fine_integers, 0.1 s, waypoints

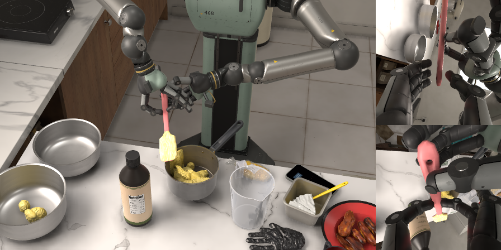R 658 -97 223, 19 43 -88, -18 90 40, 11, tips 0 -17 130, 23 77 145, 0 11 131, -23 78 145. L 585 -116 234, 51 -85 -11, 19 -2 98, 28, tips 0 24 145, 23 -22 146, 0 -22 146, -23 -22 146. Camera 1923 233 1354, -73 -15 -67, -20 98 0
65797,-9736,22288,-1943,28381,6338,1084,0,-1712,12966,2303,7721,14489,0,1141,13120,-2303,7813,14462,58506,-11586,23351,15910,5714,2901,2795,0,2390,14497,2303,-2174,14613,0,-2174,14613,-2303,-2174,14613

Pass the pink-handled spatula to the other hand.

65847,-9707,22244,-1879,28329,6297,0,0,88,11723,2303,7729,14483,0,-1625,10997,-2303,7781,14476,58458,-11750,23363,15967,5818,2803,2373,0,2040,14497,2303,-1924,14713,0,-1924,14713,-2303,-1924,14713
